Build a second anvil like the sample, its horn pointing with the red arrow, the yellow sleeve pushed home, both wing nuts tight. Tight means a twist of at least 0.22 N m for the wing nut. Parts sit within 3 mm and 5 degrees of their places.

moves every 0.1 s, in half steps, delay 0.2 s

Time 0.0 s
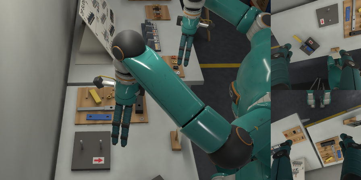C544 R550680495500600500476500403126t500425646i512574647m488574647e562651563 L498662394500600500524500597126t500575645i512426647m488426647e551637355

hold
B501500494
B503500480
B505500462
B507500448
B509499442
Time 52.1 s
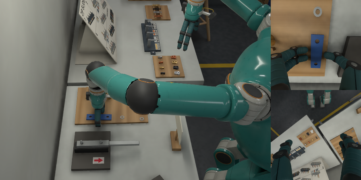C544 R557680517500600500453500412126t500425646i512574647m488574647e585651579 L471738462500600500500500400037t500528630i512474630m488474631e508650404

Lt500497500i500505500m500505500
L500502500t500498500i500505500m500505500
Lt500498500i500505500m500505500
Lt500497500i500505500m500505500
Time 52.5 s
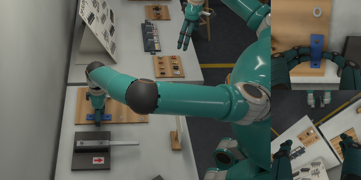C544 R557680517500600500453500412126t500425646i512574647m488574647e585651579 L471738461500600500500500400026t500523629i512480630m488480630e508650404

Lt500501500i500500501m500501500
Lt500498499i500501499m500501499
hold
Lt500496499i500503499m500503499
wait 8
L500494500
L500486500
L500482500t500497499i500503499m500503499
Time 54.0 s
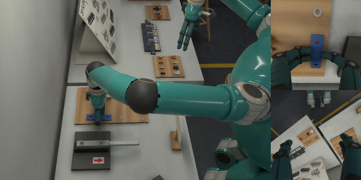C544 R557680517500600500453500412126t500425646i512574647m488574647e585651579 L471738461500600500500500400023t500522629i512482630m488482630e508650404

L500482500t500496498i500503499m500504499
L500482500t500495498i500504499
L500482500m500505498
L500488500t500493497i500505498
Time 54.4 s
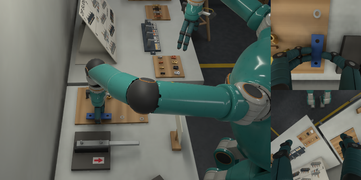C544 R557680517500600500453500412126t500425646i512574647m488574647e585651579 L471735461500600500500500400022t500522630i512483630m488483631e509649403

hold
L499498502t500492496i500506497m500507497
hold
hold
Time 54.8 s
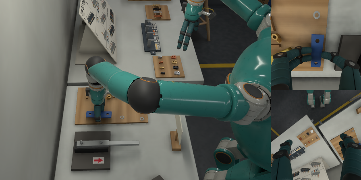C544 R557680517500600500453500412126t500425646i512574647m488574647e585651579 L471733461500600500500500400021t500522630i512483631m488483631e509648403

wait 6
L498492499
L499480497
L499470491
L499466485
L498466480
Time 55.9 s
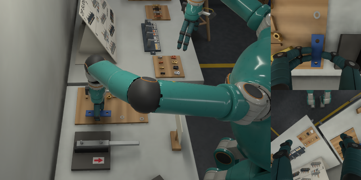C544 R557680517500600500453500412126t500425646i512574647m488574647e585651579 L471730461500600500500500400021t500522630i512483631m488483631e510647401

L500468477
L499474472500498500500
L496478469
L497482467
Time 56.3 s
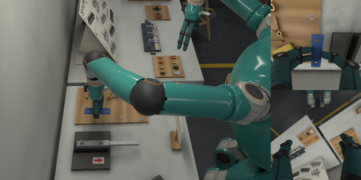C544 R557680517500600500453500412126t500425646i512574647m488574647e585651579 L471723457500600500500500400021t500522630i512483631m488483631e512645398

L497486465
L496490463500498500500
L497494461
L497498461498498499500
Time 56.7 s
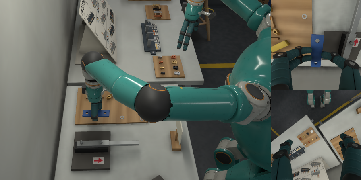C544 R557680517500600500453500412126t500425646i512574647m488574647e585651579 L470719449500600500501500400021t500522630i512483631m488483631e515645390

L496500463
L497502461500498500500
L499502460
L498504461
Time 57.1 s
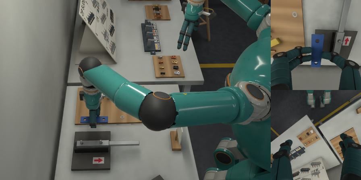C544 R557680517500600500453500412126t500425646i512574647m488574647e585651579 L469719440500600500503500400021t500522630i512483631m488483631e517646384

L497504461e513498479
L496504463
L495504465500498500500
L496510469
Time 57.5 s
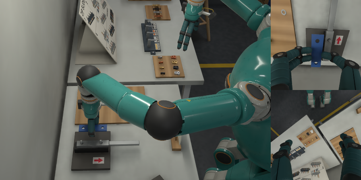C544 R557680517500600500453500412126t500425646i512574647m488574647e585651579 L468720431500600500503500400021t500522630i512483631m488483631e520646379

L496512475
L498512482
L498510489
L500504494
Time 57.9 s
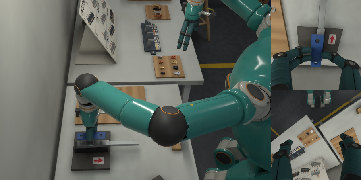C544 R557680517500600500453500412126t500425646i512574647m488574647e585651579 L468721426500600500504500400021t500522630i512483631m488483631e522648376

L501500498
hold
hold
hold
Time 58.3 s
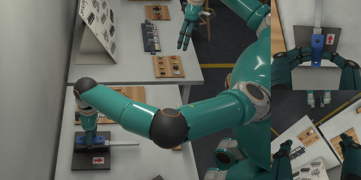C544 R557680517500600500453500412126t500425646i512574647m488574647e585651579 L468723424500600500504500400021t500522630i512483631m488483631e522648375

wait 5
L500500500
L501502498
L501504498
L501506498
L500506500
L500506500
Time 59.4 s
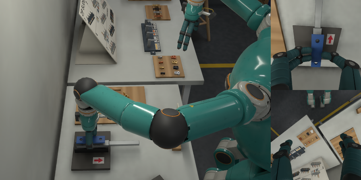C544 R557680517500600500453500412126t500425646i512574647m488574647e585651579 L468723424500600500504500400021t500522630i512483631m488483631e522649375

L500506500
L500506500
L500506500
L500506500
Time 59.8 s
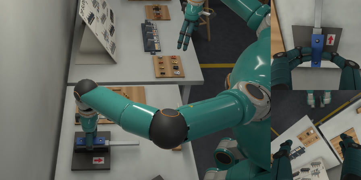C544 R557680517500600500453500412126t500425646i512574647m488574647e585651579 L468725424500600500504500400021t500522630i512483631m488483631e522649375

L500504500
L500504500
L500504500
L502504501
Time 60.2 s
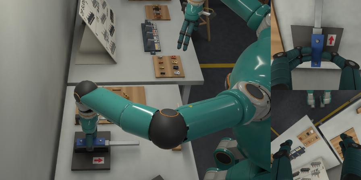C544 R557680517500600500453500412126t500425646i512574647m488574647e585651579 L468726424500600500504500400021t500522630i512483631m488483631e521649375

hold
hold
L500500500
hold
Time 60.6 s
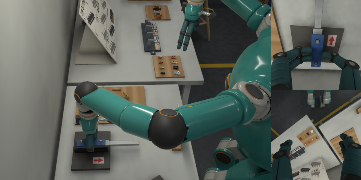C544 R557680517500600500453500412126t500425646i512574647m488574647e585651579 L468727424500600500504500400021t500522630i512483631m488483631e521649375

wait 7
L500500500t500495498i500503499m500503499
Lt500499500i500501500m500501500
Lt500502500i500499500m500499500
Lt500503500i500497500m500497500
Lt500505500i500495500m500495500
Lt500503500i500494500m500494500
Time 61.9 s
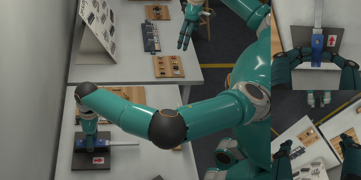C544 R557680517500600500453500412126t500425646i512574647m488574647e585651579 L468727424500600500504500400022t500522630i512483631m488483631e521649375

hold
hold
Lt500499500
hold
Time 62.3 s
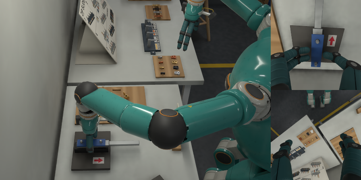C544 R557680517500600500453500412126t500425646i512574647m488574647e585651579 L468727424500600500504500400031t500526630i512477631m488477631e521649375

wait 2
L500490500
L502478501
L508470513500502500500
L514470526t500499500i500501500m500501500
